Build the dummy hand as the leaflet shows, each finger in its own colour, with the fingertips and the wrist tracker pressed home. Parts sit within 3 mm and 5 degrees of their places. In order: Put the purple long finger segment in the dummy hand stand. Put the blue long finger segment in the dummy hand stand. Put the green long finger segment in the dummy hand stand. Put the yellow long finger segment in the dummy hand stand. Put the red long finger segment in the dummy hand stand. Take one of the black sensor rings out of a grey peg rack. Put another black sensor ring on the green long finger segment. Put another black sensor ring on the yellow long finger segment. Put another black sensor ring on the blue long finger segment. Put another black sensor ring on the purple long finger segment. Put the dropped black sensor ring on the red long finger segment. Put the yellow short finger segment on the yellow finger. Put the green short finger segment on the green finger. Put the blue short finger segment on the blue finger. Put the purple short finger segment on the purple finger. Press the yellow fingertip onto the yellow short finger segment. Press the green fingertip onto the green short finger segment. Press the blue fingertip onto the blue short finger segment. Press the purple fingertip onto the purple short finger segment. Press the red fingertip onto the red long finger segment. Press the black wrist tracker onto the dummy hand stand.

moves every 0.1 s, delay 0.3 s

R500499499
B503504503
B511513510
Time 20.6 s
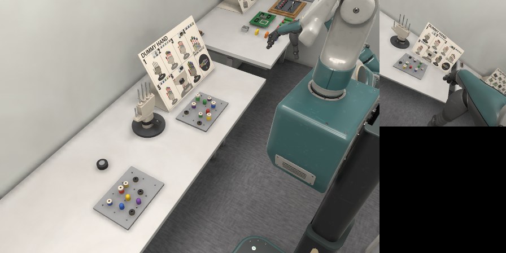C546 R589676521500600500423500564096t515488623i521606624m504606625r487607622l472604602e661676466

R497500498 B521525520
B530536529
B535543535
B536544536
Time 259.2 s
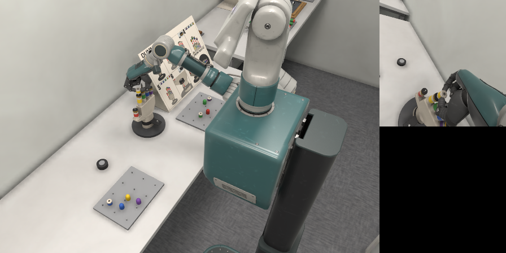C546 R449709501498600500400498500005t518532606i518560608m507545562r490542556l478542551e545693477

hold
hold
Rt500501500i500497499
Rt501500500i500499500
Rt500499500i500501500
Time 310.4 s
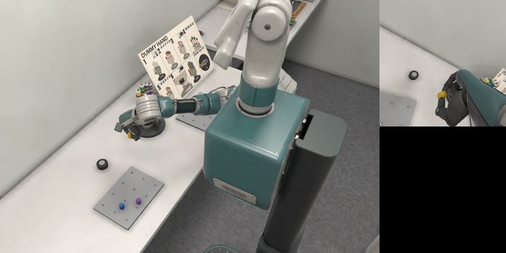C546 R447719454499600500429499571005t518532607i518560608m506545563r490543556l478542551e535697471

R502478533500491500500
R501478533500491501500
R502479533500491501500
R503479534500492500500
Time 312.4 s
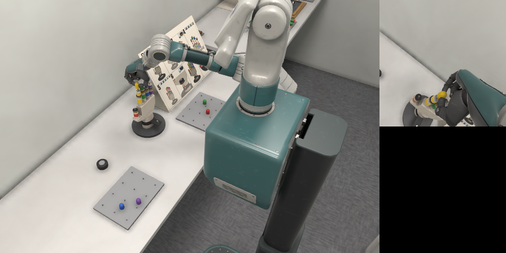C546 R449703501498600499412499547005t518532607i518560608m506545563r490543556l478542551e552676490

hold
hold
hold
R501499498
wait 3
R500500498
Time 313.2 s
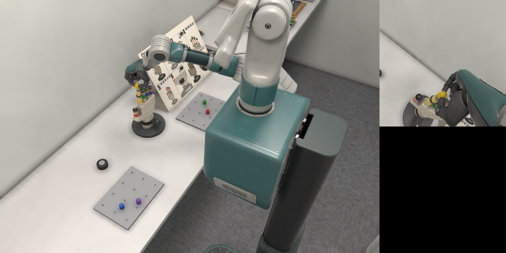C546 R450704501498600499412499547005t518532607i518560608m506545563r490543556l478542551e553676490

R501501498
R501502498
R502501498
R501501499
hold
R501501498
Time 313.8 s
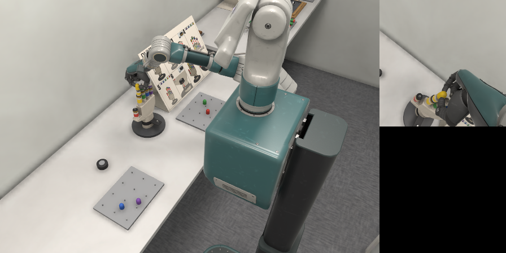C546 R450704501498600499412499547005t518532607i518560608m506545563r490543556l478542551e553677489

R501501498
R500502498
R500502498
R501503498
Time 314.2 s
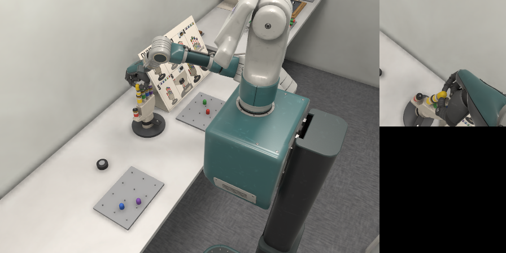C546 R450705501498600499412499547005t518532607i518560608m506545563r490543556l478542551e553677489

R501504499
R501504499
hold
hold
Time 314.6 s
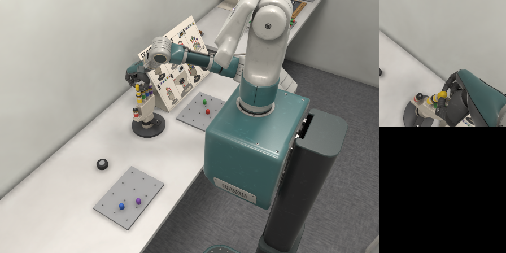C546 R450705501498600499412499547005t518532606i518560608m506545563r490543556l478542551e553677489

hold
Rt500506497i502491495m500500501r500500501l501500501
Rt500511494i503486492
Rt501512494
Rm500500499
R501503498r500500499l500500499
R501504498
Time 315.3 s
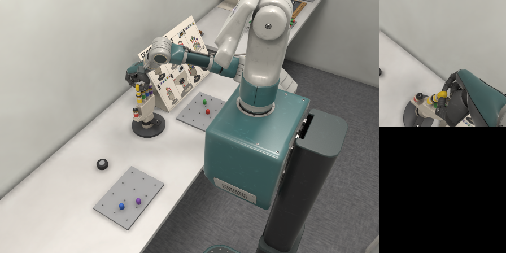C546 R450706501498600499412499547004t518533606i518560608m506545564r490543557l478542551e553677489

R501505498
hold
R501506498
R501507498
R501507497
R501506498
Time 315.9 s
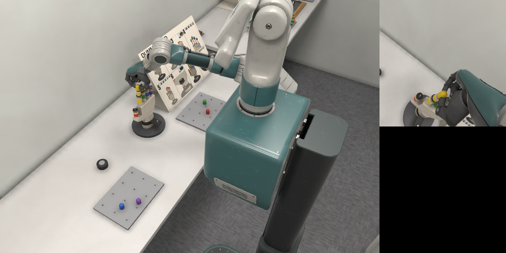C546 R450706501497600499412498547004t518533606i518560608m506545563r490543556l478542551e553677489

R501505498
hold
hold
R501506498
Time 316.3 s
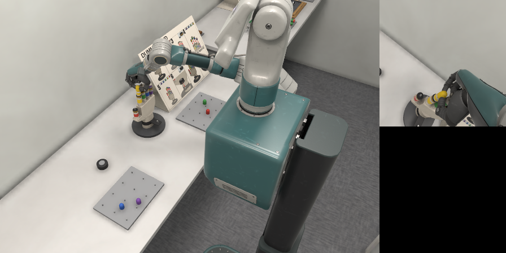C546 R450707501497600499412498547004t518533606i518560608m506545563r490543556l478542551e554678489

R501507498
hold
hold
R501505498
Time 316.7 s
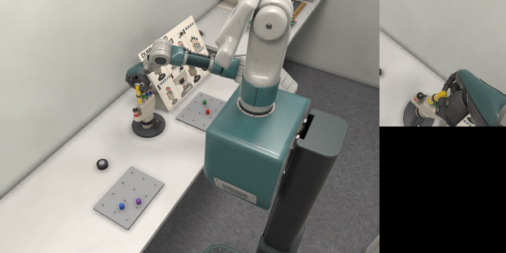C546 R450707501497600499412498547004t518533606i518560607m506545563r490543556l478542551e554678489

R500503498
R500501498
R501499498
R501498497
R501497497
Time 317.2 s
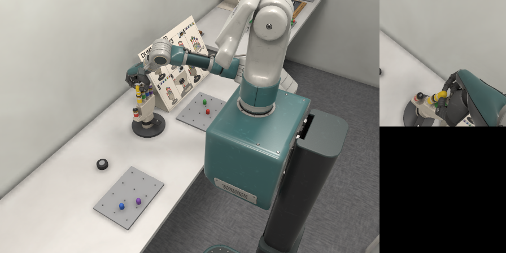C546 R450707501498600499412498547004t518533606i518559607m506545563r490543556l478542551e553678489

R501496498
R500496498
R500496498t500512494i503485491
hold
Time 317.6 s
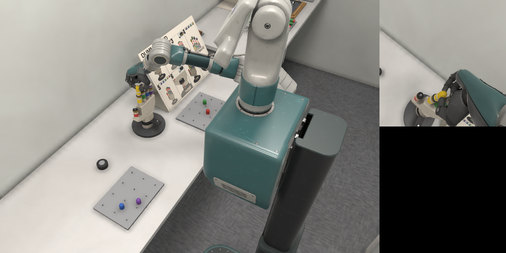C546 R450707501498600499412499547004t518533606i518560608m506545563r490543556l478542551e553677489

hold
Rt500506497i501492496
Rt501500500i499500500
Rt501499500i500501500
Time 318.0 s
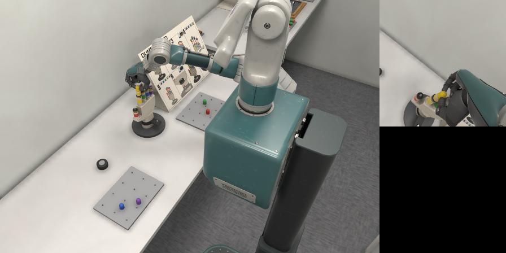C546 R450707501498600499412499547004t517533606i519559608m506545563r490543556l478542551e553677489

Rt500498500i500502500
Rt500498499i500502499
Rt500497500i500502499
Rt499492500i499508499m500499504r500500503l500499503
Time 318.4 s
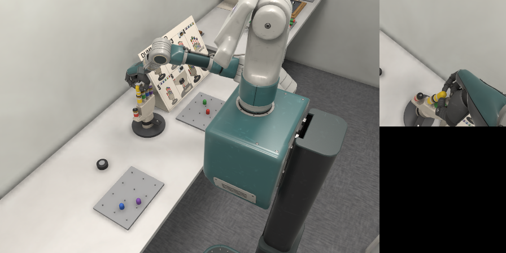C546 R450706501498600499412499547006t517532607i518561609m506545563r490543556l478542551e553677489

Rt499494500m500498507r500499504
Rm500498508r500498507l501498506
Ri500501500m500500506l500499504
Rm500501505r500501504l500500503
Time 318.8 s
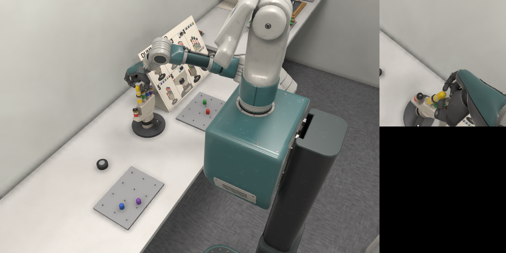C546 R450706501498600499412499547014t517526607i518567608m506544565r490542557l478541552e553677489

Rr500500502l500500502
Rr500500502
hold
Rl501500501
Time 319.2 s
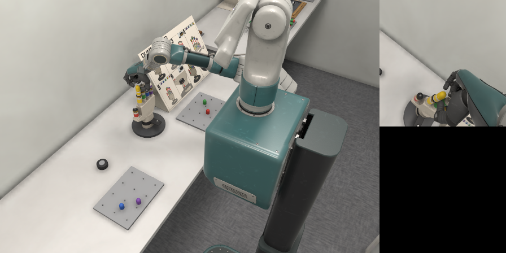C546 R450706501498600499412499547017t517524607i517569608m506543573r490541564l478540557e553677489

R501497498r500499501
R501495499
R500489499l500499501
R500483498
R505478496e502490506
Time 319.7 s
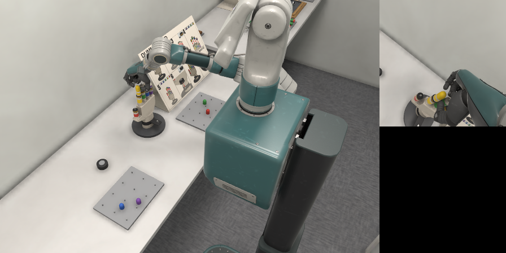C546 R450705501498600499412499547017t517524607i517569608m506544574r490540566l479540559e553677489

R514478495501502500500
R524483494501505500500
R532494491500508499500
R536504491500509499500
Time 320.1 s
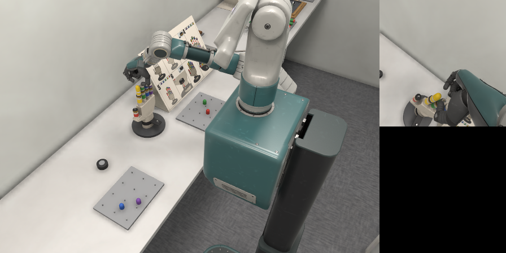C546 R451698500498600499412499547017t517524607i517569608m506544574r490540566l479539560e553675491

R538508495500509499500
R537512502500508499500
R533517509500507499500
R529521515500506499500
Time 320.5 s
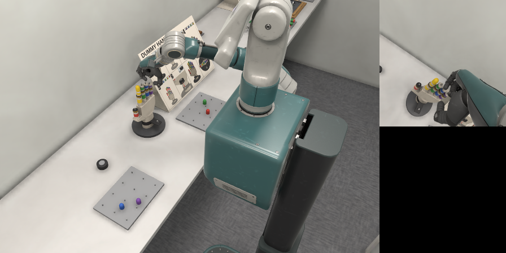C546 R465697498498600500418498557017t517524607i517569608m506544574r490540566l479539560e564671492

R525523518500505500500
R524524520500504500500
R524524521500504500500
R523523521500504500500
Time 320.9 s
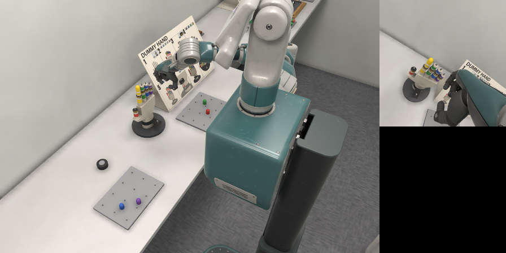C546 R477703502499600500423499564017t517524607i517569608m506544574r490540566l479539560e579663491

R523523521500504500500
R524523521501504500500
R525523520501504500500
R524522520500504500500
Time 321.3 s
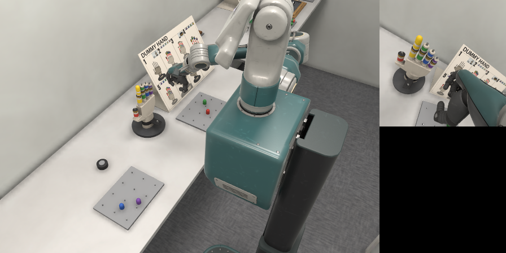C546 R488715512499600500428499569017t517524607i517569608m506544574r490540566l479539560e588654490

R523521521500505500500
R523522521500505500500
R523523521500504500500
R523523521501504500500
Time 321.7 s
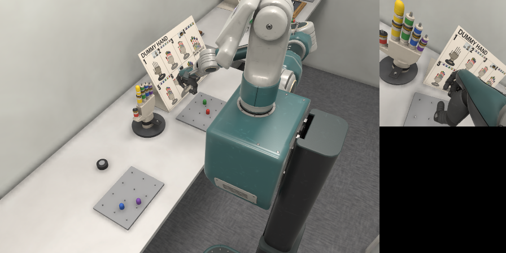C546 R499725522499600500432499574017t517524607i517569608m506544574r490540566l479539560e591645490

R523523521501504500500
R523524521500504500500
R523525520500504500500
R520528517501504500500
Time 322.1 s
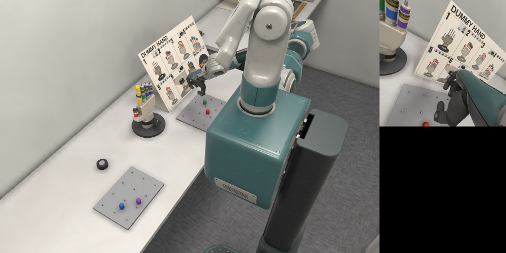C546 R508735532499600500437499578017t517524607i517569608m506544574r490540566l479539560e592644490

R516531513501503500500
R510531508
R504526503500501500500
R501519500
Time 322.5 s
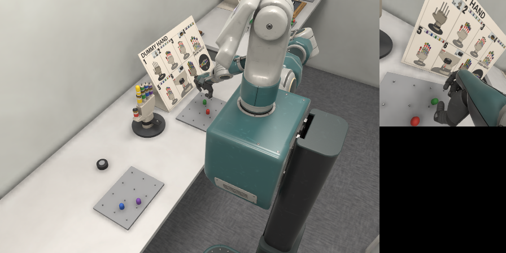C546 R517747540499600500441499581017t517524607i517569608m506544574r490540566l479539560e593651489

R500514498
R500511498
R501508497
R501505497
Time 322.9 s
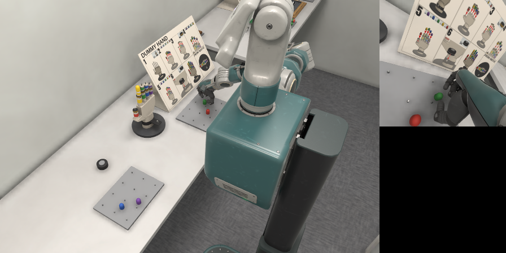C546 R519757542499600500442500582017t517524607i517569608m506544574r490540566l479539560e592662486

hold
hold
hold
R500499499
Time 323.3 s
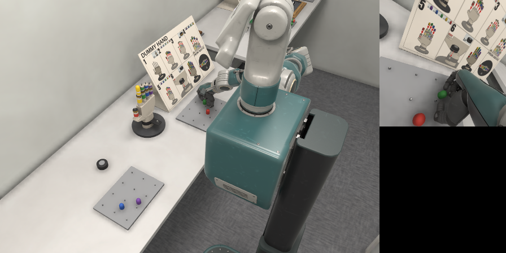C546 R519761542499600500442500582017t517524607i517569608m506544574r490540566l479539560e591665485

R499499500
hold
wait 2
Rt501505500i500495500
hold
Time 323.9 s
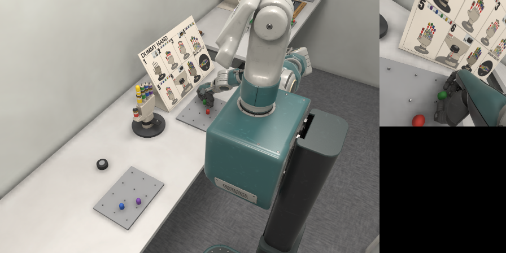C546 R518761542499600500442499582017t517524607i517569608m506544574r490540566l479539560e591666485

Ri501495500
Rt500502500i500495500
Ri501495500
Rt500502500i500495500
Rt500503500i500495500
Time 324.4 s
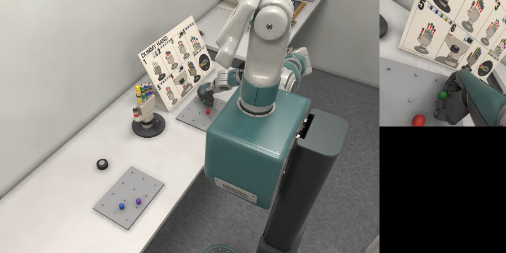C546 R518761542499600500442499582011t517528607i518565608m506544574r490540566l479539560e591666485

Ri500497500
Rt500501499i500498499
Rt501503498i501496497m500500497r500500497l501500498
hold
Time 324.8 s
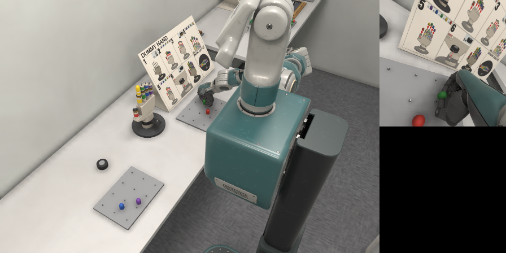C546 R518761542499600500442499582006t517530607i518560608m506544574r490540566l479539560e591666485

Rt500505498i501494497m500500497r500500497l501501497
Rt500504498m500500497r500500497l501500497
R500497498m500500497r500500497
R500495498m500500497r500500497l500500498
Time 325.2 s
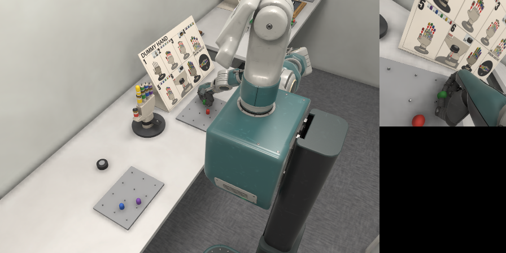C546 R518761542499600500442499582005t518532606i518559608m507544571r490540564l479539558e591666485

R501490499m500500497r500500497l500500498
R501485498
R500479497m500500497r500501497l500501498
R499474496
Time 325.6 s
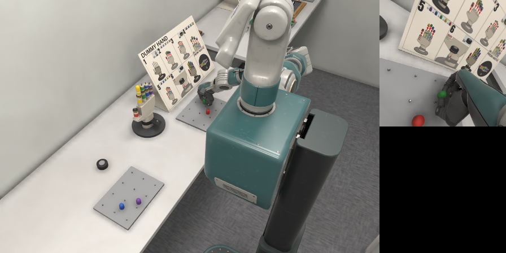C546 R518760542499600500443499582004t518532606i518559608m507544568r490540560l479539555e591665485

R495469494500499500500
R489466490500497500500m500501498r500501499l500501499
R483467485500496500500
R478470480500495500500
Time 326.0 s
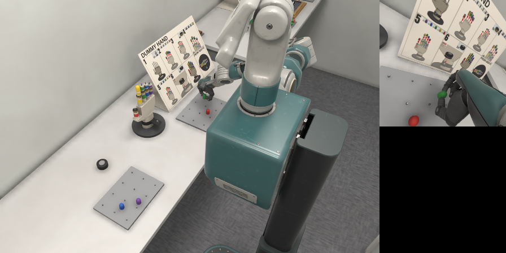C546 R518752542499600500442499582004t518532606i518559608m507544565r490540558l479540553e593658487

R476472477500494500500r499501499l500501499
R475471477500493500500
R475471478500494500500
R475471479500494500500
